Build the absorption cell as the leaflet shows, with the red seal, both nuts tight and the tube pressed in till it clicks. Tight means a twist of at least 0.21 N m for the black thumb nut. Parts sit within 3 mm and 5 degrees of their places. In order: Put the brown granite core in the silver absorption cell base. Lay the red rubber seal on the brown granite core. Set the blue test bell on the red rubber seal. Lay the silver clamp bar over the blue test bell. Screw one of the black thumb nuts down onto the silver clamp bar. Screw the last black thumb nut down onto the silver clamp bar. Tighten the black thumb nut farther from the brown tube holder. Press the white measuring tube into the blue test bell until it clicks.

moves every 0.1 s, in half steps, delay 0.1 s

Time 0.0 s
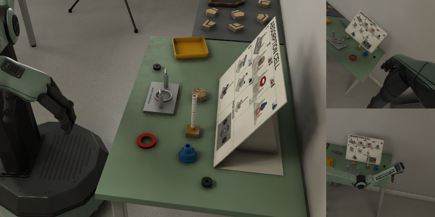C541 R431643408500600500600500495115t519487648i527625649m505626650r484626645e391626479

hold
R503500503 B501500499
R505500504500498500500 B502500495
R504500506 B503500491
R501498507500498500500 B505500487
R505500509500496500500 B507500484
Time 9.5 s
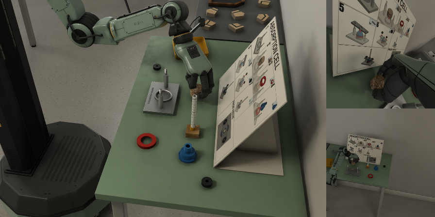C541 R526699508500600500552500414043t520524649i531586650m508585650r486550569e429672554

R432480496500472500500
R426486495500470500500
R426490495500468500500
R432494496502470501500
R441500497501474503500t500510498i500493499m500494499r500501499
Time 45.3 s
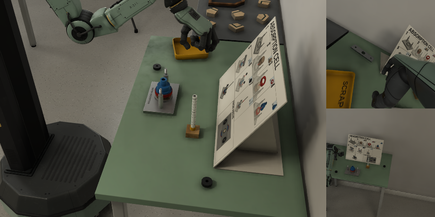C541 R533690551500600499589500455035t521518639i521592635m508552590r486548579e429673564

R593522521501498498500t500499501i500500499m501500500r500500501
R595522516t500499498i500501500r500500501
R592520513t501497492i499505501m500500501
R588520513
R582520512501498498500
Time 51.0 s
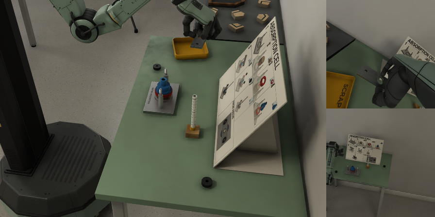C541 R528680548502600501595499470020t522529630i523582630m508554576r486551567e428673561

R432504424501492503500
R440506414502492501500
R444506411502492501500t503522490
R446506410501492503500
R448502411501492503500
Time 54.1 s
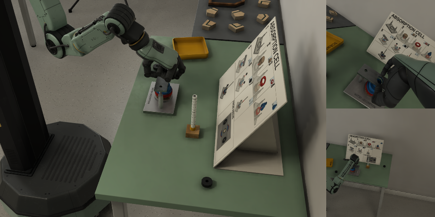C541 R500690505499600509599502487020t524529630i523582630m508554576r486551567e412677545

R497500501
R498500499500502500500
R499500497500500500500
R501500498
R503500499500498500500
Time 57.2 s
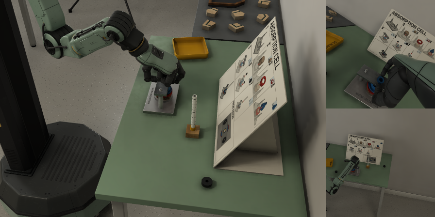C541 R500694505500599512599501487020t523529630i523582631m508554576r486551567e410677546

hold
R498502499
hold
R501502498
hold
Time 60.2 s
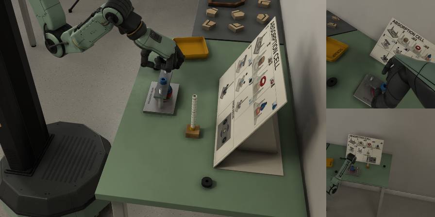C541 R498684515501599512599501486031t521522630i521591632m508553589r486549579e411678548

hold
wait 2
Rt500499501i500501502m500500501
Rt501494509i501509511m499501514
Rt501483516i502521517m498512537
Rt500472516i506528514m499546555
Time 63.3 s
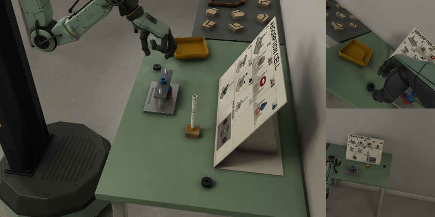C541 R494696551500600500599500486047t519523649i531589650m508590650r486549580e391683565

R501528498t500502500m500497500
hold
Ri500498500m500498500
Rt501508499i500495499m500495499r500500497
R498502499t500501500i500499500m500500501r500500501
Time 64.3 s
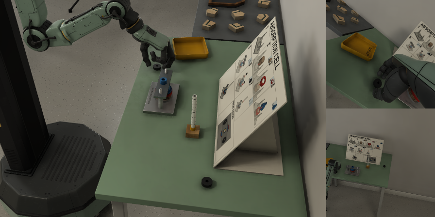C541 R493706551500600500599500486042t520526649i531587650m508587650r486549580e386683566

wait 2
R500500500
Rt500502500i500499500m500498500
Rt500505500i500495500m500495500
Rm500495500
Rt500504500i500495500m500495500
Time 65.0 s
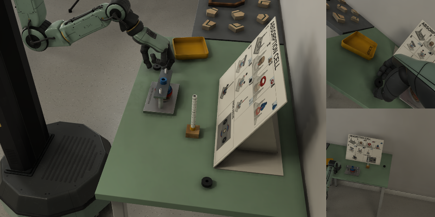C541 R493707551500600500599500486036t520529649i531584650m508584650r486549580e385683566

Rt500504500i500495500m500495500
Ri500495500m500495500
Rt500504500i500495500m500495500
Rt500504500i500495500m500495500
Rt500499500i500495500m500498500
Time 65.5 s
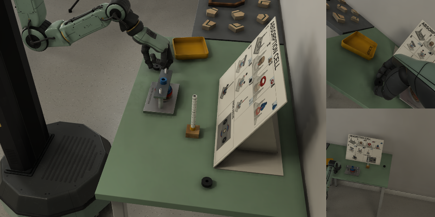C541 R493707551500600500599500486024t520534649i531577650m508577650r486549580e385683566

Rt500502499i500499499
Rt500508498i499498499m500497498r500500498
Rt501513497i499497499m500495498r500500496
Rt501510498i499497499m500496498
R500496500i500496499m500495498r500500496
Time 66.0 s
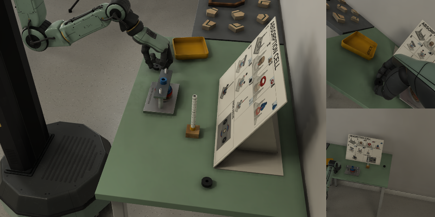C541 R493707551500600500599500486021t520535648i530576650m508576650r486549576e385683566

R500478500r500500497
R501456498r500500497
R507434494500498500500t500509498i499496499r500501497
R516420487500496500500t500510498r500501497
R527432477500484500500t501511497i499495499m499494498r500501497
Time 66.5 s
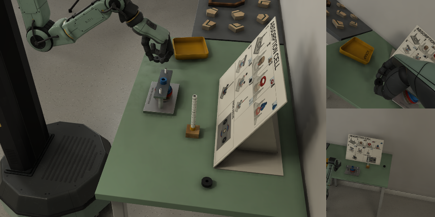C541 R494696550501600500599499487021t520535648i531575650m508575650r486549572e390683565

R535454469499470502500t501512497r500501497
R540470460499464502500i499494498
R539476453500464500500m500494498r500501498
R531478448500464500500r500501499
R518480442500466500500
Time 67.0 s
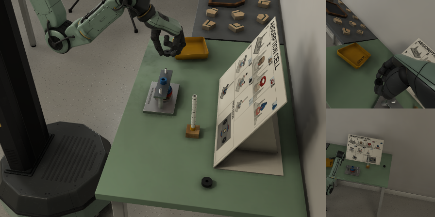C541 R504685540500600500599500516020t520536648i531575650m508575650r486551568e410679557

R504482439500466500500
R493482439500466500500
R487486447502466501500
R487492458502470501500
R490506468500482500500
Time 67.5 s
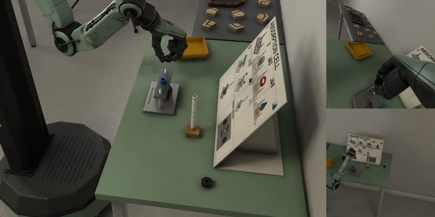C541 R503680524500600501588499548020t520536648i531575650m508575650r486551568e420674544

R492516477
R496512490
hold
hold
R500506500
R498512499
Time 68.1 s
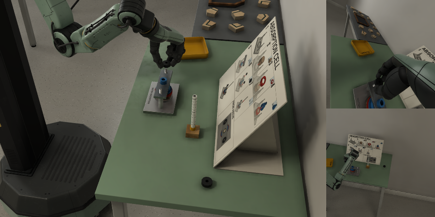C541 R502683520500600500585499552020t520536648i531575650m508575650r486551568e420673541

R496512498
R498506499
R501502498
R503502499
R504502502
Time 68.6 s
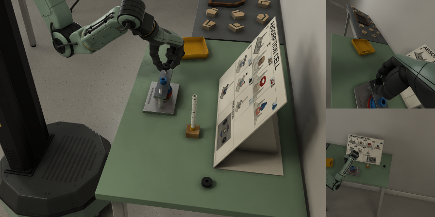C541 R502685520500600500585499552020t520536648i531575650m508575650r486551568e420674542

R500504504
Rt500507498i499496499m500497498
R499504502t500508498m500496498
Rm500496499
R499502497t501509498
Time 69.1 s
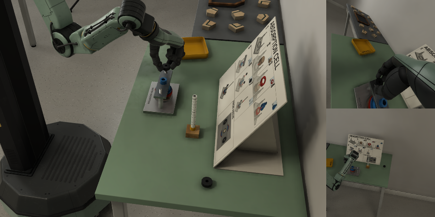C541 R502686520500600500585500552021t519535648i531575650m508575649r486551568e419674542

hold
R500500500m500496498
hold
hold
R500508500
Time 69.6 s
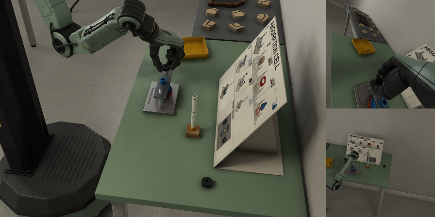C541 R502686520500600500585499552021t520535648i531575650m508575650r486551568e419674542

R500514500500502500500
R500510500500516500500
R500504500500532500500
R500502500500556500500
R500502500500576500500t501511497i499494498m500495498
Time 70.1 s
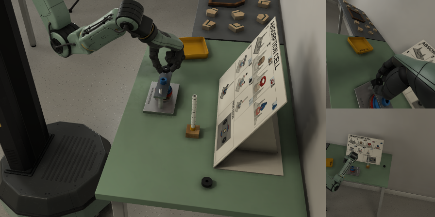C541 R502688520500600501593500536021t520535648i531575650m508575649r486551568e414677547

R500500500498580499500t501512497
R500500500498574499500
R500500500498546499500
hold
hold
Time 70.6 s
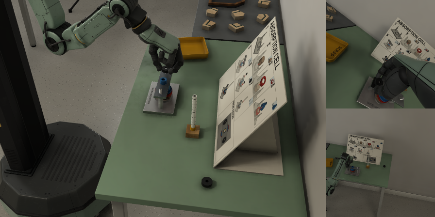C541 R502688520501600500598499479020t519536648i531575649m508575649r486551568e408679554

R501500498500502500500t501509498i499496499m500496499
R500500500500504500500t500503500i500499500m500499500
R500500500500506500500t500499500i500501500m500501500
R500500500500506500500
R500500500500506500500i500501500m500501500
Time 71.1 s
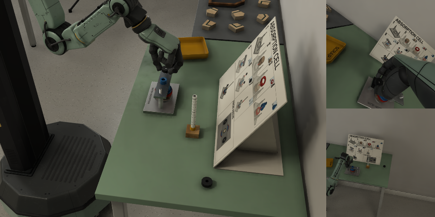C541 R502688520501600500597499474023t519534649i531576650m508576650r486551568e408680555

R503500499t500499500i500501500m500501500
R515498495500502500500t500497500i500503500m500503500
R526498496t500493500i500507500m500508500r500499503
R528498505t501493499i500509500m500509500r500498507
R528498516500500500500t502497499m500507500r500497508
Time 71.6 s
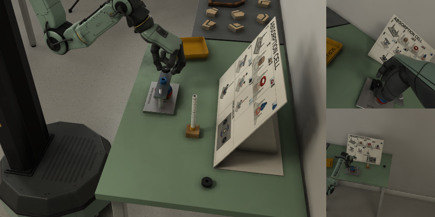C541 R504688520500600500596500472036t518525649i531580650m508580650r486551568e410679554

R531500515t503503499r500499507
R533500505t503507499r500499505
R531498489t502510499r500500503
R525500476t499511499r500500502
R512500466t496511499
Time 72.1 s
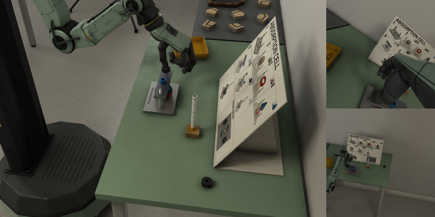C541 R512688522500600500596500472049t524518648i531586650m508586650r486548579e416677553

R498500464t492510499
R483500467t489505500
R472502478t490498501
R466502492t493494501
R468502508t495491502
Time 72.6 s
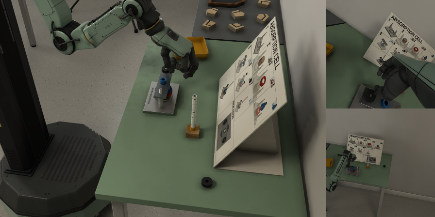C541 R511687514501600500596499472032t519535647i531586650m508586650r486548580e416677551

R474502520t499489502
R484502528t502489502
R497502533t505491501
R512502533t508494501
R524502525t510499501
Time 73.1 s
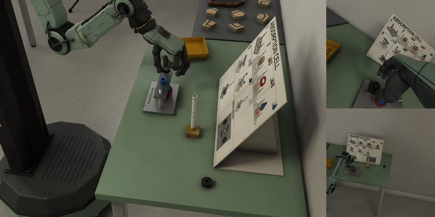C541 R506688519500600500596500472048t512519649i531586650m508586650r486548580e412679554

R531500513t509504500
R532498496t507508500
R528500484t503511499
R518500473t499512499
R507498468t495511499
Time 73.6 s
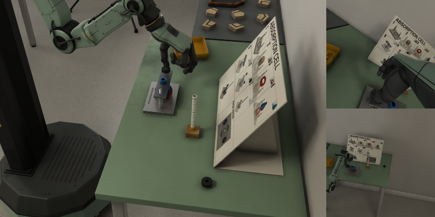C541 R513688520500600500596500472047t528520649i531586650m508586650r486548580e417677552

R490498466t492508499
R479498467t490503500
R468498482t489497500
R466502499t490493501
R470502516t492488501
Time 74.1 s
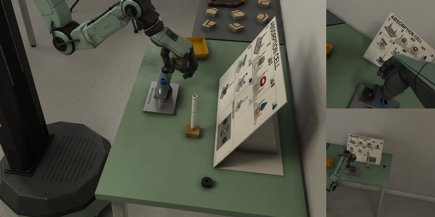C541 R510687514501600500596499472030t522537647i531586650m508586650r486548580e416677551

R478502528t498487502
R489504532t502487502
R501504533t507490502
R516502528t510495501
R526502520t510500501
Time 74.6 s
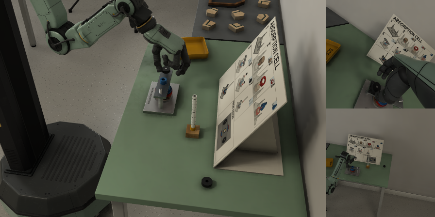C541 R506688519501600500596499472048t511520648i531586650m508586650r486548580e411679554

R532502507t509505500
R532500492t506508500
R524500478t502511499
R513498469t498513499
R499498467t494512499
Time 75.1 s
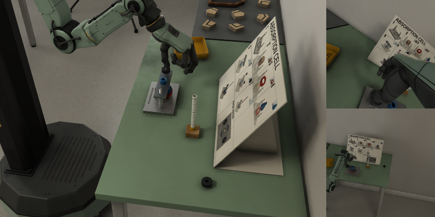C541 R513688520500600500596500472050t528517649i531586650m508586650r486548580e417677553

R484500465t492508499
R472500473t489501500
R469500487t488495501
R477502497t488490502
Rt491485502
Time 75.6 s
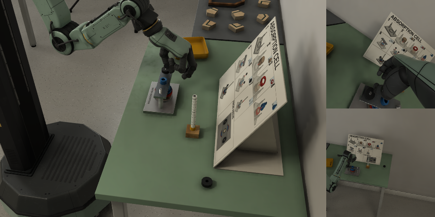C541 R510688514501600500596499471028t522539646i531586650m508586650r486548580e415677551

R497500503t496486502
Rt500489501
R499500502t502493501
R490502509t504497500
R482502516t505499500
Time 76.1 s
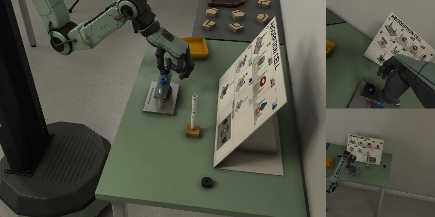C541 R508688514500600500596500472046t513521649i531586650m508586650r486548580e414677551

R486502524t506500500
R496502531t507501500
R511500531
R522500524t507504500
R529500514t506507500
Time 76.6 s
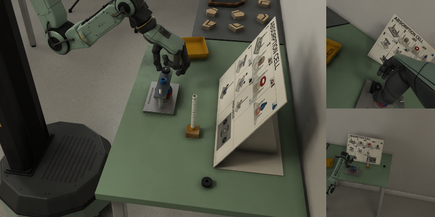C541 R507688521500600500596500472050t518518649i531586650m508586650r486548580e412678554

R532500502t504509500
R529500488t501510500
R522500479t498510499
R510498472t496508499
R499498467t493505499
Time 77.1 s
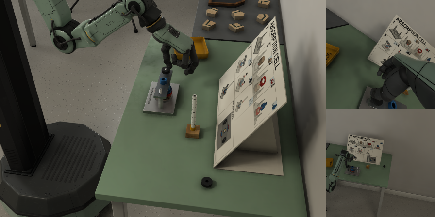C541 R513688520500600500596500472042t526525649i531586650m508586650r486548580e416677553

R487500469t491500500
R475500477t492496500
R469502491t493493501
R468502504t495489501
R473500517t499487502
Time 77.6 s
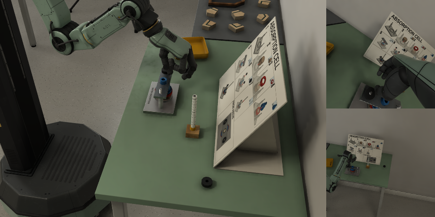C541 R509688514501600500596499472032t517536647i531586650m508586650r486548580e415677551

R478502526t502486502
R480504528t506488502
R479502524t508492502
R483500515t505500500
R489500506t502505500
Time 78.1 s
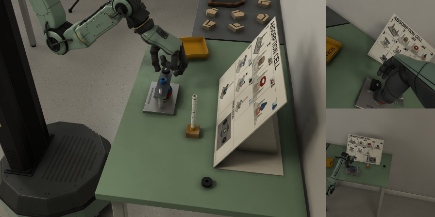C541 R503688519501600500596499472047t518520649i531586650m508586650r486548580e409679555

hold
hold
hold
hold
R500500500500488500500t500504499i500497500m500497500
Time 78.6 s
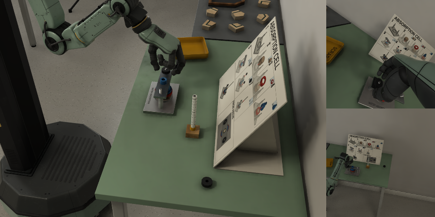C541 R502688520501600500596500472043t520525649i531586650m508586650r486548580e408680555

R498500499500474500500t500506499i500496500m500495500
R500500500500454500500i500496500
R500500500500436500500i499499500m500499500
R501498498500426500500t500512498i499495499m500495498r500500497
R501500498502424501500t499500500i500499500m500499500r501500500
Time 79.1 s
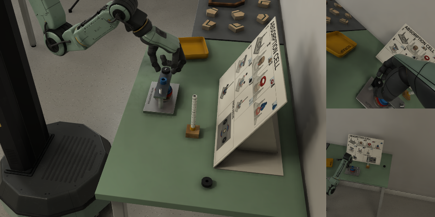C541 R502688520500600500600500506033t520530648i531582650m508582650r486548580e411678551

R500500500502420501500t500503500i500498500m500497500r500500499
R500498500500424500500t499496501i500501501m500502501r500500502
R501498498500454500500t499497501
R503498499502484501500
Rt500499500
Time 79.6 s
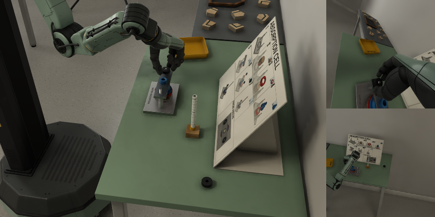C541 R502688520501600500576500565030t520532649i530581650m508581649r487548580e421673541

hold
Rt500503500i500498500m500499500
R500500500500502500500t500505500i500495500m500496500
Rt500505500i500494500
R499500502500504500500t500502500i500494500m500495500
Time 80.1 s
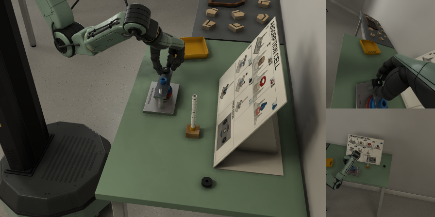C541 R502688520500600500575500566027t519533649i530579650m508580650r487548580e421673540

R500500500500506500500t500499500i500499500m500496500
R500502500500508500500m500496500
R500502500500514500500t501503499i500497499m501500500
R500500500500538500500t502517496i499490498m500495498r500500498
R500500500500564500500t503527491i498485495m499490495r500500496
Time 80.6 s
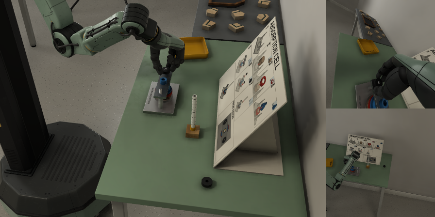C541 R502688520500600500580500560024t519533649i531576650m508575650r487548580e420673541

R499500502500574500500t504530490i498485495m499487494
R499500502498574499500t506532489i497484494m499486494r500500496
R500500500498570499500t508535487i497482494m499484493r500500497
R500500500498568499500t509536485i496482493m499483492r500500497
R500500500498568499500t510536485r500501497
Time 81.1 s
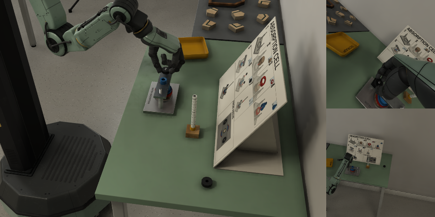C541 R502688520500600501600500498019t515536648i531573650m508575649r487549574e410679552

R501500498498566499500r500501497
R501500498500564500500
R502500496500560500500t514535486m499480491r500501497
R500500496498538499500
R499500493498514499500
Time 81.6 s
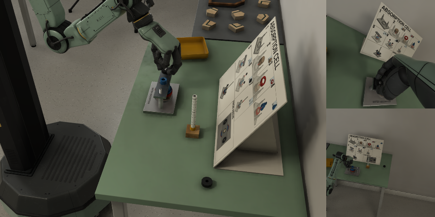C541 R502688521501600500579500439017t513538647i531571649m508577650r487550569e408680559

Rt516534487m499479490r500501498
R498500495
R498500495500504500500
R498502495500512500500
R500502496500522500500t517534486
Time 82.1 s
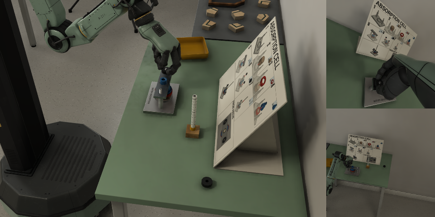C541 R502688521501600500577499436017t513538647i531571649m509577650r487551567e409680559

R498502495499528502500
R498502495499528502500
Rt504525489i498488495m499485493
R498512499501506503500
Rt504527488i498488495
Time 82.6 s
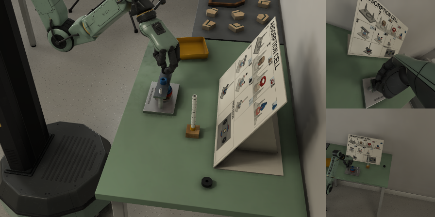C541 R502687520501600499563499422007t519545646i530568648m508573649r487551567e411679559

hold
Rt504525489
R498512499501498503500t503516494i498495498m499492496r500499503
R498512499501494503500t501496501i500508501m499504500r500498506
R498512499501494503500t501482503i500516502m500512501r500496509
R498510499499494502500t501479503i501518502m500514501r500497508
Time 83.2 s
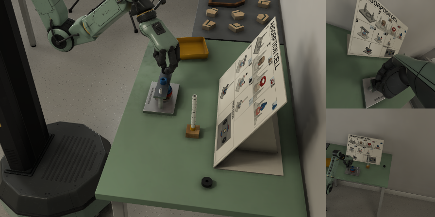C541 R502687521501600500563499423007t519545646i530569648m508574649r487550570e411679559

R500508500t500476503i500517502m500510501r500500507
R498504504t500476502i500506500m500503500
R498490504t500490501i500501500
R500478500t500502500
R500468496t500506500i500499500
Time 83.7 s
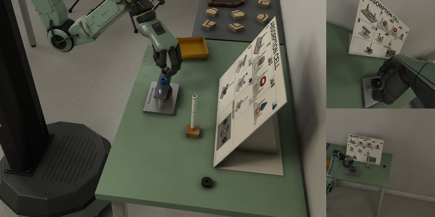C541 R502687520500600499565499424049t520519649i531588650m508587650r487549580e411679559

R499462487
R496468457
R492478425
R489492407502498501500
R489500402
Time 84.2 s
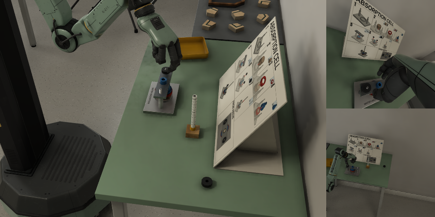C541 R501678511500600499565499424043t520525649i531587650m508587650r487549580e417677554

R491504403
R493504404498500499500
R491504401
R491502401498498499500
R494504400
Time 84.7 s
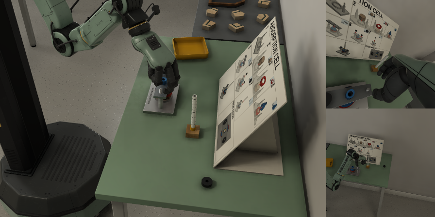C541 R498679484500600501566500425043t520525649i531587650m508587650r487549580e419674542

R500504402
R515504407
R531504411
R544504414498498499500
R555504419
